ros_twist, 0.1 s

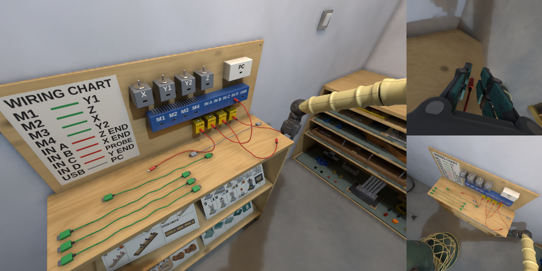R 660 -695 685, -6 25 -97, -98 -21 1, 22. Camera 278 96 1387, 64 -42 -64, -55 -84 1

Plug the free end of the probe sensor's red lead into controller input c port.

twist: {linear: {x: 0.000, y: 0.000, z: 0.000}, angular: {x: 0.00, y: 0.00, z: 0.00}}
gripper: {position: 0.022}
